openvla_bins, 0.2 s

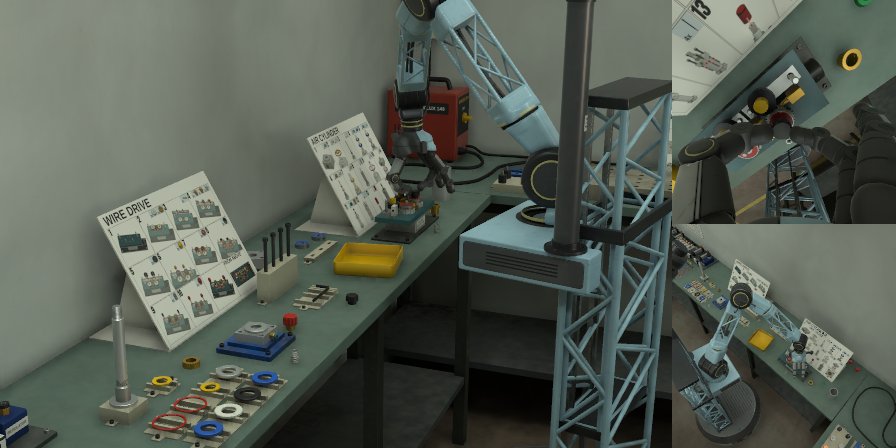R 222 -93 2789, 8 94 32, 90 -21 38, 19, tips 0 -25 159, 30 98 175, 0 17 160, -30 95 176. Base. Camera 809, -1 -96 -28

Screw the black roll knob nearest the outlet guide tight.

128 128 127 128 202 151 7 128 128 128 128 128 128 128 128 128 128 128 128 128 128 128
